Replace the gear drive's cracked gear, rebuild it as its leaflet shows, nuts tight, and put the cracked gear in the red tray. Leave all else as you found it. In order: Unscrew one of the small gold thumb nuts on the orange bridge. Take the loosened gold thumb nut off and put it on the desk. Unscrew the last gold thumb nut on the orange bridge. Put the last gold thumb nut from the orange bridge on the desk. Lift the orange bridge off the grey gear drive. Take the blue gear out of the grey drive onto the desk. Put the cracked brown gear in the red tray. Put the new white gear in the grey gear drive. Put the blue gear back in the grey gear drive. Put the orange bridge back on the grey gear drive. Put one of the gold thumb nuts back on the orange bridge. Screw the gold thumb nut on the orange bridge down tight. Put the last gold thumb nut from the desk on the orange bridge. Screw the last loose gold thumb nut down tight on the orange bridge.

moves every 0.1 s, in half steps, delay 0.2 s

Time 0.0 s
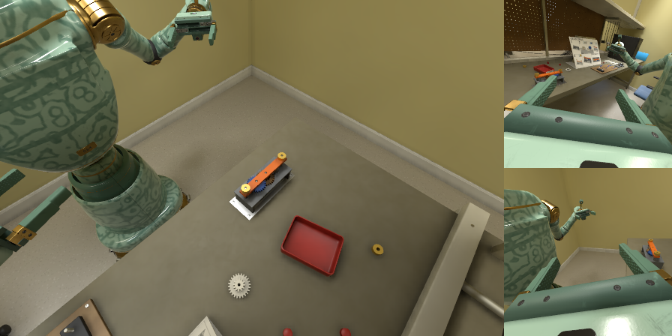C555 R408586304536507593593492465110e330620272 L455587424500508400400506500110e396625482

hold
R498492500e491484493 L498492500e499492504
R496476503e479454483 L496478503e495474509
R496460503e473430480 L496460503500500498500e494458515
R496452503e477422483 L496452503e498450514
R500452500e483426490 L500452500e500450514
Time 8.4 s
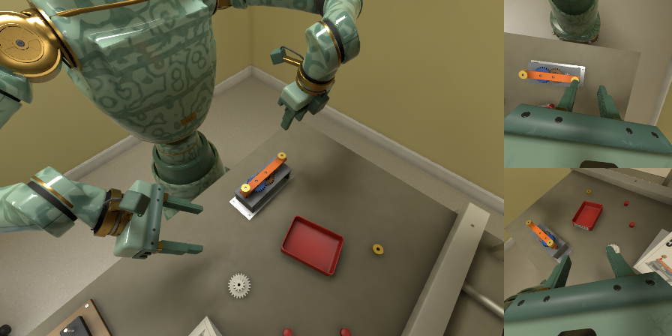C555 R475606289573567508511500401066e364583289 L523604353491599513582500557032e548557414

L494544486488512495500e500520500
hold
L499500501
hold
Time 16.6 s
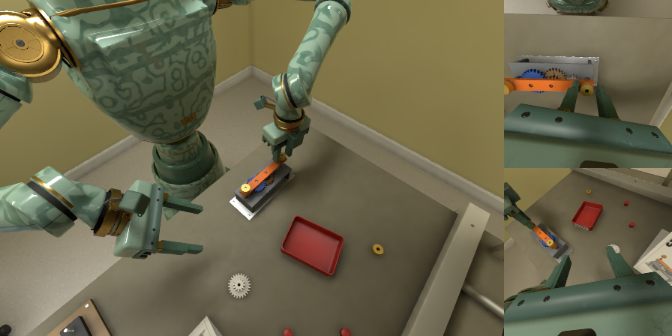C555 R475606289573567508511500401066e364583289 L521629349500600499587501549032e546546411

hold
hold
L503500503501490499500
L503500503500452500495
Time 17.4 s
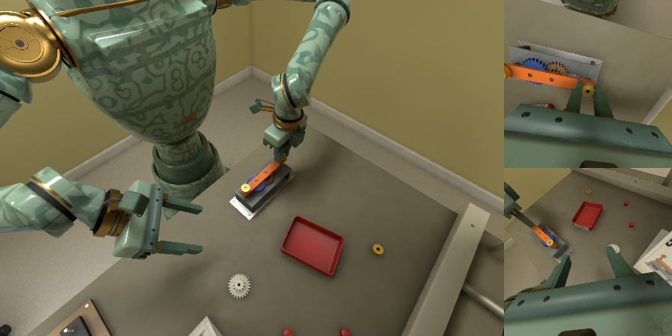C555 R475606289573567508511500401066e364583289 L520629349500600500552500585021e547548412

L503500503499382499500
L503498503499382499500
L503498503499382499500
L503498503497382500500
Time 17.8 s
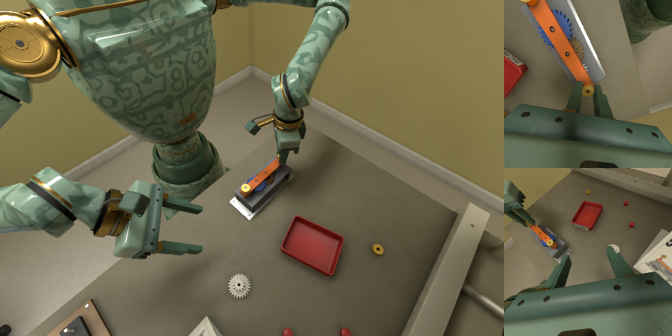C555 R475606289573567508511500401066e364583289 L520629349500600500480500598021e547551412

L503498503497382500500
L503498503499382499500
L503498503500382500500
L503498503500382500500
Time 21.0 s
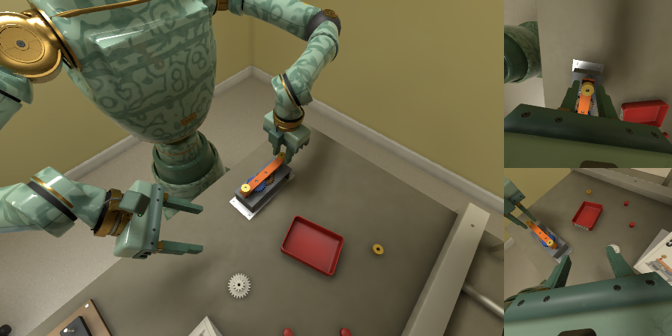C555 R475606289573567508511500401066e364583289 L521628349500600500551500414032e548573416

L499500501501614499500
L500500500503614500500
L501498501503614500500
L499498501500614500500
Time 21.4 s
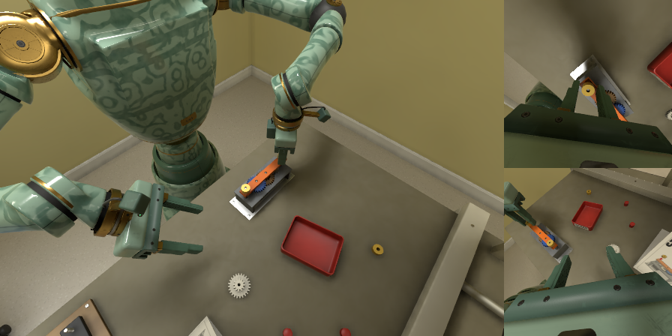C555 R475606289573567508511500401066e364583289 L521629349500600500469500405032e548567415

L499498501500614500500
L501498501500616500500
L501500501500616500500
L499500501501614501500
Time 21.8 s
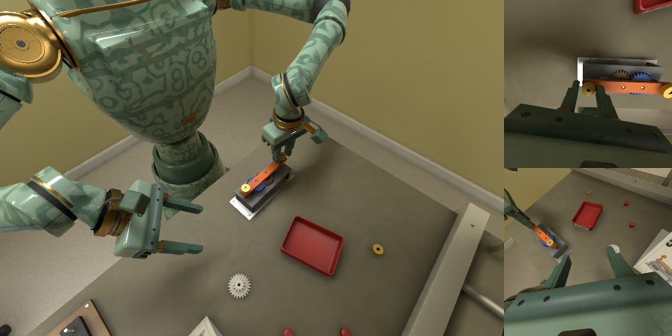C555 R475606289573567508511500401066e364583289 L521628349500600500413500451032e549562415

L499498501503614500500
L499498501501614499500
L499498501500614500500
L501498501500614500500
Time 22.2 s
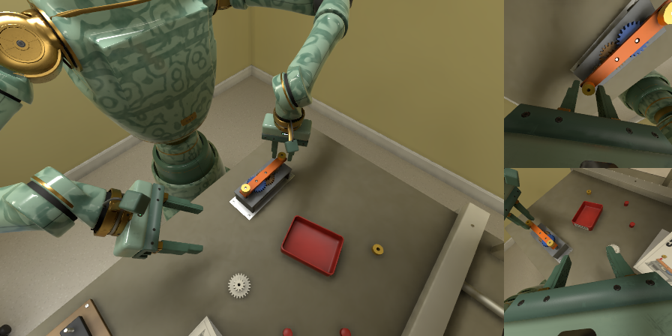C555 R475606289573567508511500401066e364583289 L520628349500600500409500542032e548555414

L501500501501616501500
L499500501501616501500e499488499
L499498501500614500500
L500498503500614500500
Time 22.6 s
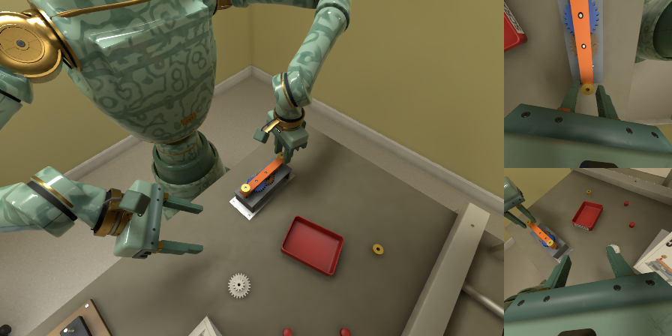C555 R475606289573567508511500401066e364583289 L521628349499600500472500596032e548551413

L500498500501614499500
L500500500501614499500
L499500501503614500500
L500498503501608501500
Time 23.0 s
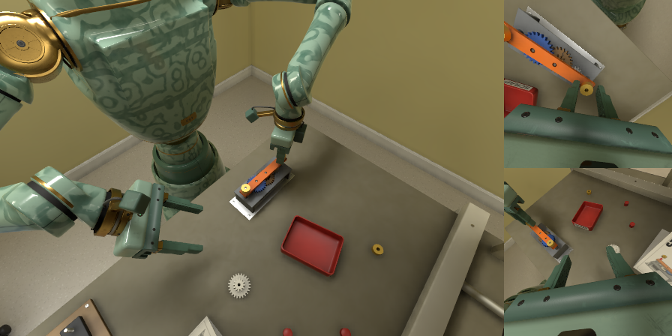C555 R475605289573567508511500401066e364583289 L521628349500600499544500590032e547549412

L500498500500568500500
L500500500500526500485
hold
hold
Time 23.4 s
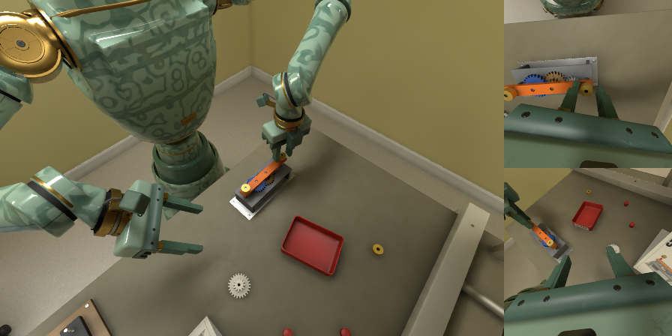C555 R475606289573567508511500401066e364583289 L520628349499600499588501547021e546546411

hold
L503498503500490500495
L503498503500452500500
L503498503500408500500
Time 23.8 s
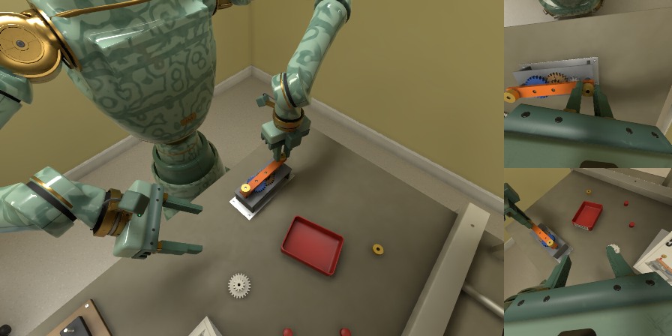C555 R475606289573567508511500401066e364583289 L520628349499600500588501548021e546546411

L503498503500386500500
L504498504499382499500
L504498504499382499500
L504498504500382500500
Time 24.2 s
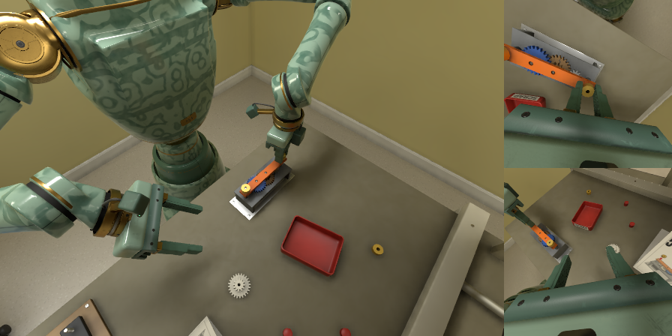C555 R475606289573567508511500401066e364583289 L520628349499600500532500595021e547549412

L504498504500382500500
L504498504499382499500
L504498504499382499500
L503498506499382499500
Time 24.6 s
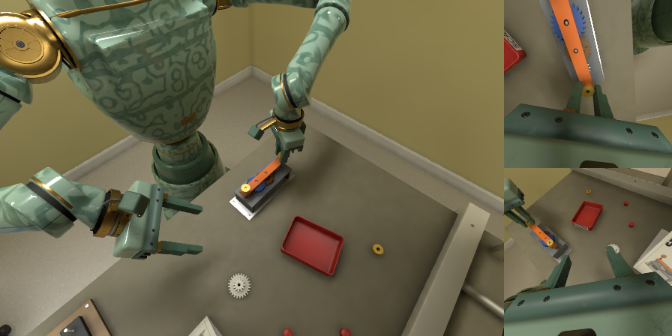C555 R475606289573567508511500401066e364583289 L520628349499600500460500592021e547551412

L503498506500382500500
L503496506500382500500
R500498503 L503496506500382500500
L502496507500382500500
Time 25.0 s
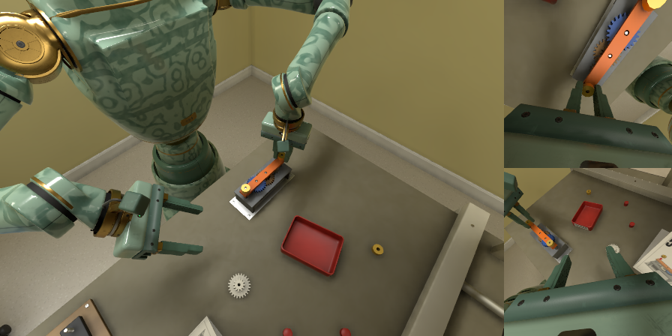C555 R475606289573567508511500401066e364583289 L520628349499600500402499521021e548557414

L502496507500382500500
L500496506500382500500e502532507
L500496506500382500500
L500496506500382500500
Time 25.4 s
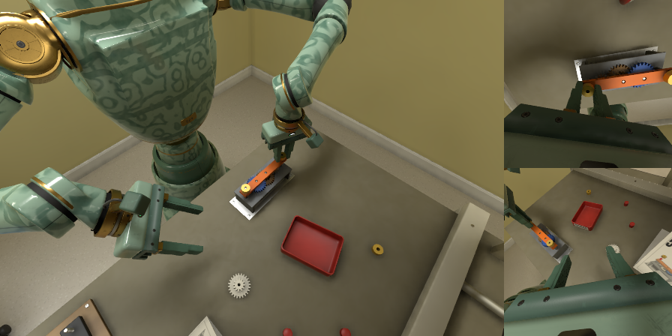C555 R475606289573567508511500401066e364583289 L521628349500600500420500441021e549562415

L499496504500382500500
L499496504497382500500
L499496504497384500500
L499496501499384501500
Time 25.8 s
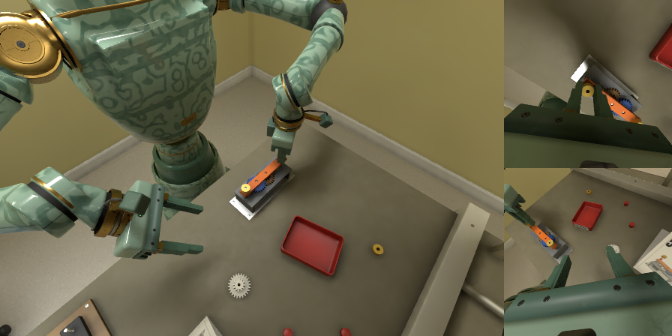C555 R475606289573567508511500401066e364583289 L521628349500600500491500400021e548568416

L499496501499382501500
L499496501499382501500
L499494501497384500500
L499494499497394500500
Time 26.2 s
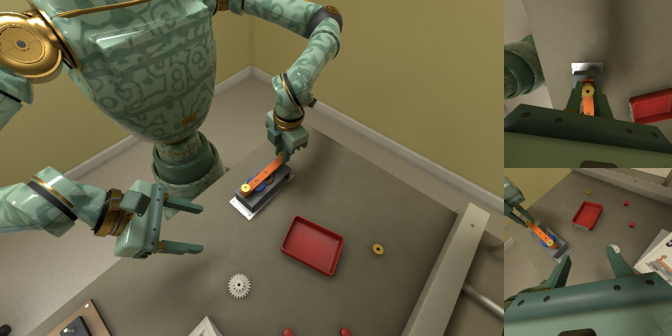C555 R475606289573567508511500401066e364583289 L521628349500600500570501428021e547575416

L499494499499432501500
L500494500497474500500
hold
hold
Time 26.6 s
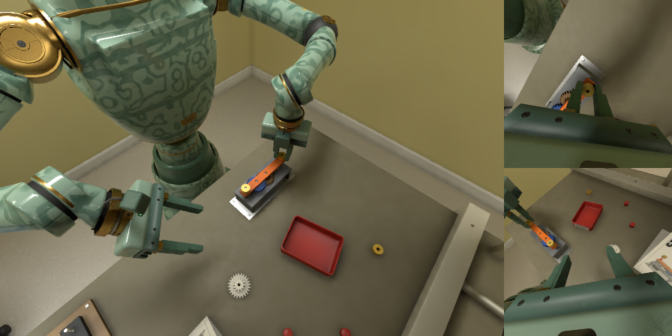C555 R475605289573567508511500401066e364583289 L521629350500600501596501472021e546579416

L501496499500500500515
L501496499500500500511
hold
hold
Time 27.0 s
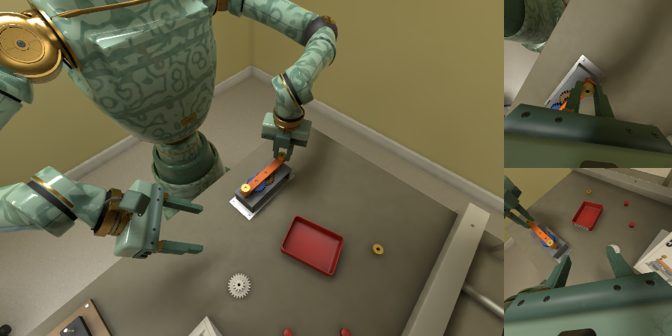C555 R475605289573567508511500401066e364583289 L521628349500600500596500472035e546579417

L499500501500508500500
L497498503500548500500
L499498501500590500500
L500500500500610500500
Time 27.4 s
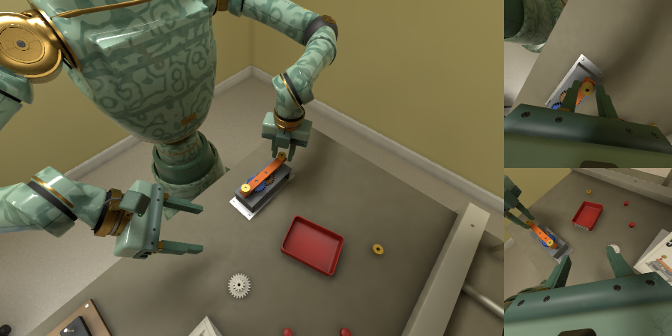C555 R475606289573567508511500401066e364583289 L521628349500600500591501459032e547577417

L499500501501614499500
L500498503501616499500
L500498503500616500500
L500500500500614500500
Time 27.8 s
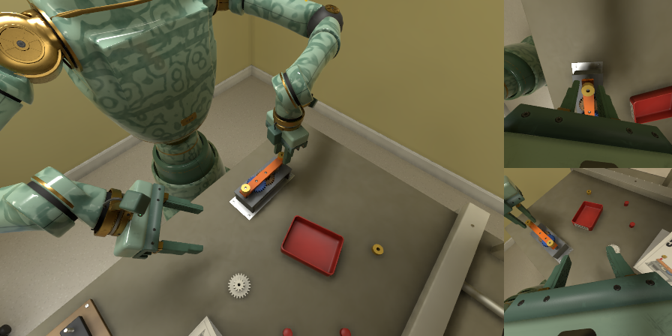C555 R475606289573567508511500401066e364583289 L521628349500600500531500405032e548571416

L500500500501614499500
L500498500501614499500
L499498501501614501500
L500498503501614501500
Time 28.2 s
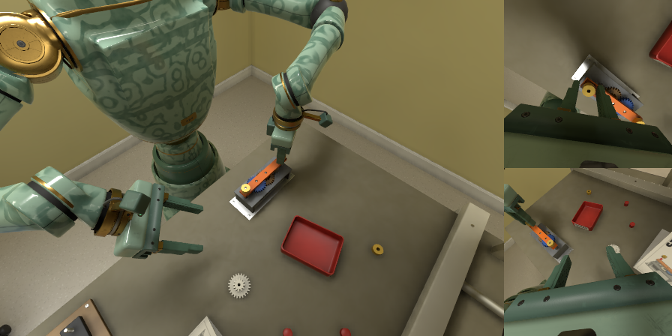C555 R475606289573567508511500401066e364583289 L521628349500600500450500414032e549564415

L500498503500616500500
L499498501500616500500
L499498501500614500500
L500500500500614500500
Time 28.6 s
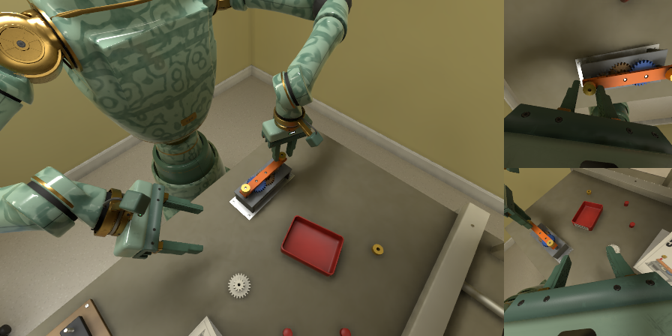C555 R475606289573567508511500401066e364583289 L521628350500600500402500481032e549559415

L500500500501614499500
L500498500501614499500
L500498503501614501500
L500498503501616501500
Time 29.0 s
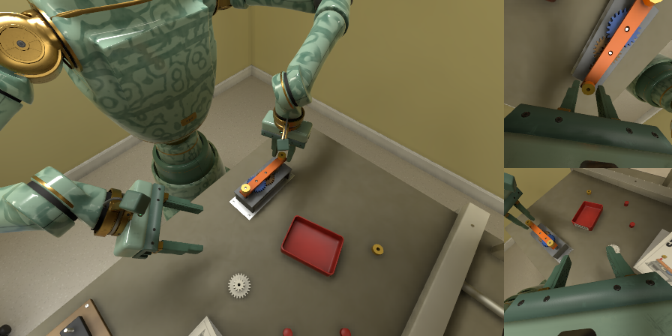C555 R475606289573567508511500401066e364583289 L521628349500600500420500560032e548554414

L500500503500616500500
L500498500500614500500
L500498500503614500500
L500498500501614499500
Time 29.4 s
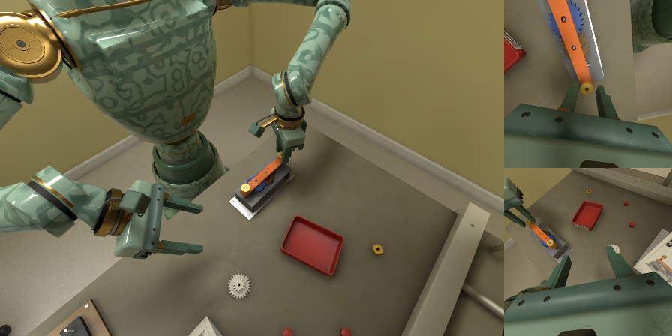C555 R475606289573567508511500401066e364583289 L521628350500600500493500600032e547549413

L499500501500614500500e497490497
L499500501501614501500
L500498503501608501500
L500498500500568500500
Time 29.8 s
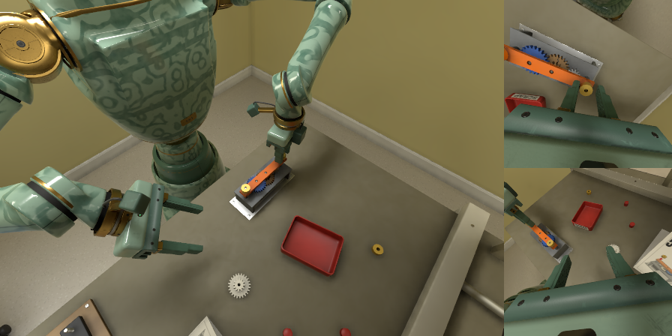C555 R475605289573567508511500401066e364583289 L521628350500600500561501579032e547547412

L500498500500526500485
hold
hold
hold
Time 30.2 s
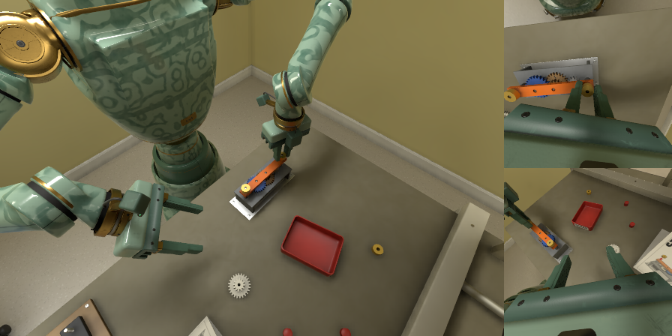C555 R475606289573567508511500401066e364583289 L520628349499600500588501547021e546545412

L504500504501490499500
L504498504501452499495
L504498504500408497500
L504498504500386497500
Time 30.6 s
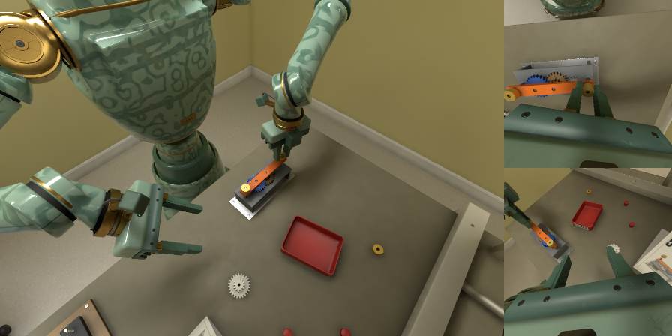C555 R475606289573567508511500401066e364583289 L520628349499600500581501558021e546546412

L504498504500382500500
L506498505500382500500
L506498505499382499500
L506498505499382499500
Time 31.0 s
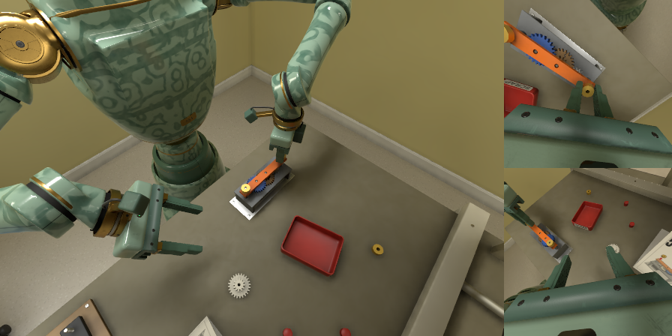C555 R475606289573567508511500401066e364583289 L520628349499600500522501597021e547548412

L506498505500382500500
L506498508500382500500
L506498508501382499500
L506498508501382499500
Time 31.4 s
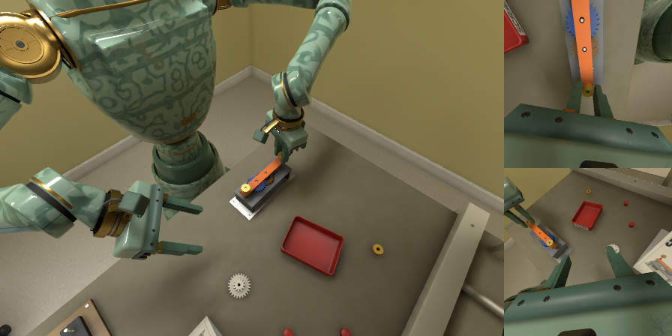C555 R475606289573567508511500401066e364583289 L520628348499600499434500575021e548553413

L505498510501382499500
L503498508500382500500
L503498508500382500500
L502498510500382500500
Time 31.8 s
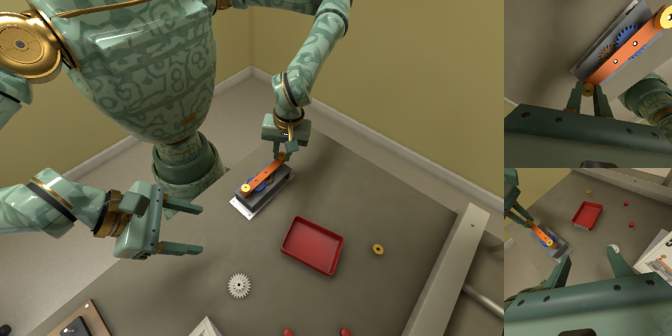C555 R475606289573567508511500401066e364583289 L520628348499600499400499500021e548557414

L502498510501380501500
L500498508501382501500
L500498508501382501500
L499496507501382501500
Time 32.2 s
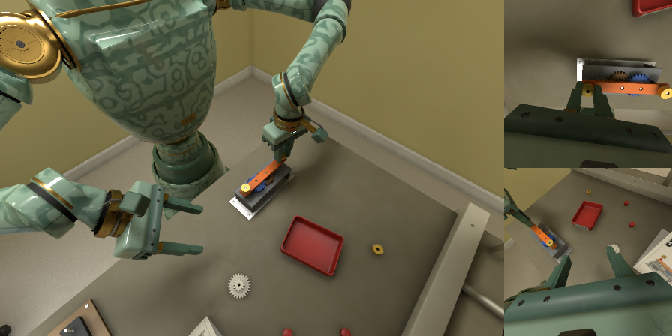C555 R475606289573567508511500401066e364583289 L521628349500600499426499432021e549561415

L499496507499382501500e499536507
L497496506499382501500
L499496504499382501500
L499496504499382501500
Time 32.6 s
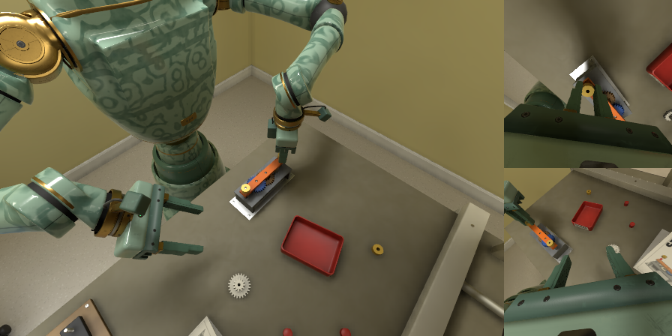C555 R475606289573567508511500401066e364583289 L521628349500600500512500401021e548569416

L497496503499382501500
L499496501499384501500
L499496501499392501500
L500496500497432500500
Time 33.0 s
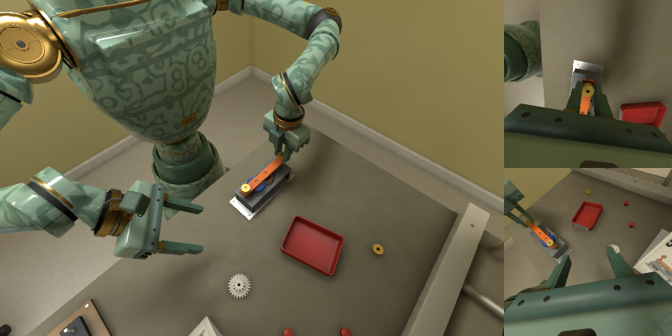C555 R475606289573567508511500401066e364583289 L521628350500600501583500444021e547576417

L500496500497474500500
hold
hold
L500496500500500500515
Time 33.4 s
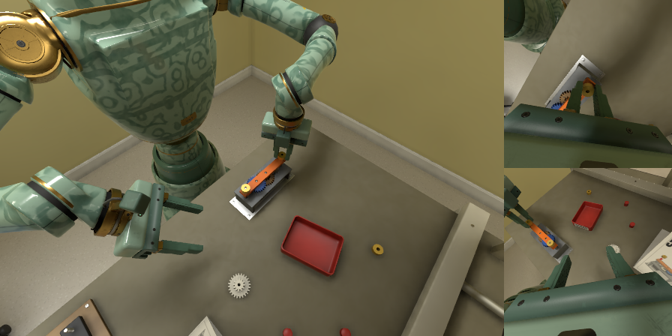C555 R475605289573567508511500401066e364583289 L521628350500600500596500472021e546578417

L500496500500500500511
L499498501500508500500
L499500501500548500500
L499500501500592500500
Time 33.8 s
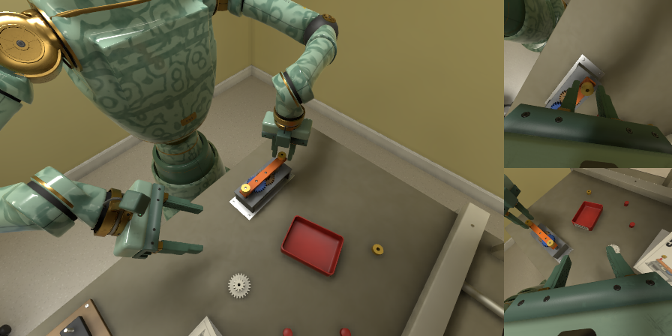C555 R475606289573567508511500401066e364583289 L521628350500600500595501470032e547578417

L499500501500612500500
L500498503501616499500
L501498501501616499500
L500498500500616500500
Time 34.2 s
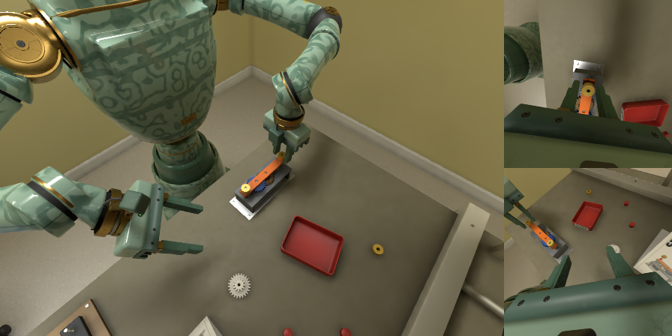C555 R475606289573567508511500401066e364583289 L521628349500600500559500419032e548574417

L500500500500616500500
L500500503501616499500
L500498503503616500500
L499498501501616501500
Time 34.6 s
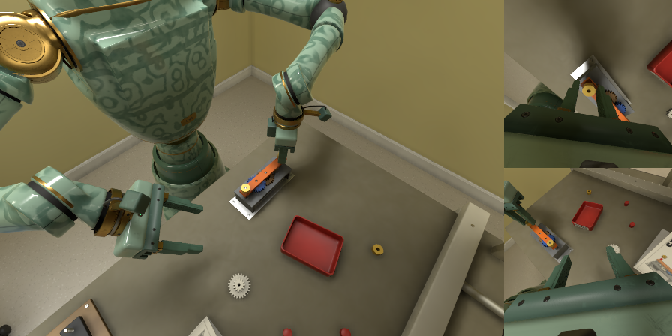C555 R475606289573567508511500401066e364583289 L521628350500600500467500406032e549565416

L500498500500616500500
L499500501500616500500
L499498501500616500500
L500498500500616500500
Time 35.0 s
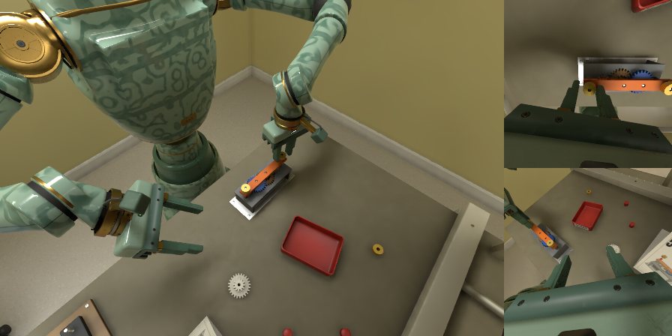C555 R475606289573567508511500401066e364583289 L521628350500600500407500463032e549559415

L500498500501616499500
L499500501501616499500
L500498503501616501500
L500498503501616501500
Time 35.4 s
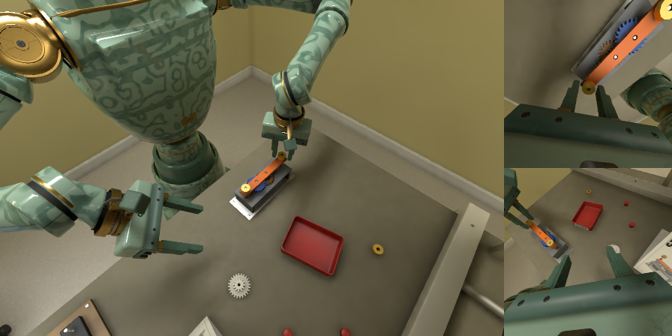C555 R475606289573567508511500401066e364583289 L521628349500600500411500546032e548554414

L500498500500616500500
L500500500500616500500
L499500501503616500500
L499498501503608500500
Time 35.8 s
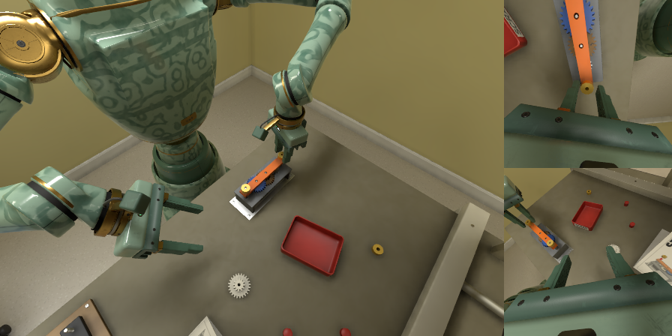C555 R475606289573567508511500401066e364583289 L521628350500600499477500597032e548550413

L500498500500570500500
L501498501500526500485
L501500501500504500500
hold
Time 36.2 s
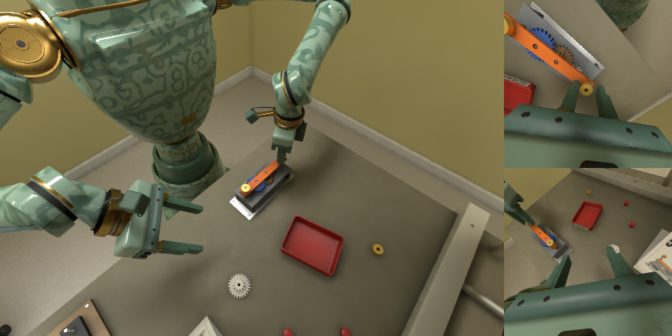C555 R475606289573567508511500401066e364583289 L521628349500600499529501596025e547547412

hold
L502500507500490500500
L502500507500450500495
L502500507500408500500
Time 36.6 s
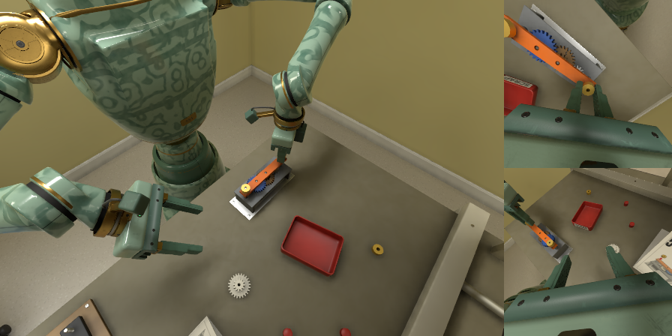C555 R475606289573567508511500401066e364583289 L520628349499600499527501596021e547548412

L502498507500386500500
L502498507500382500500e506526508
L502498507500380500500
L500498506500380500500
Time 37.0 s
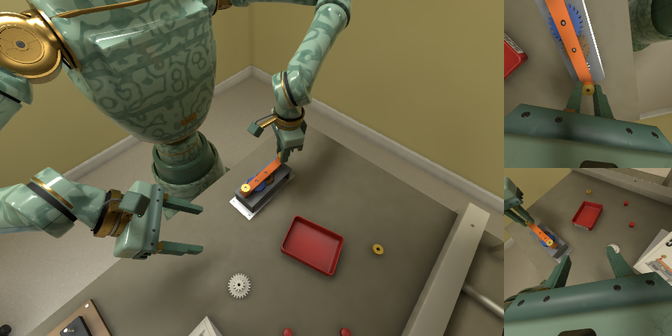C555 R475606289573567508511500401066e364583289 L520628349500600500456500590021e548551413

L500498506500380500500
L502498504500382500500
L502498504499382499500
L502498504499380499500
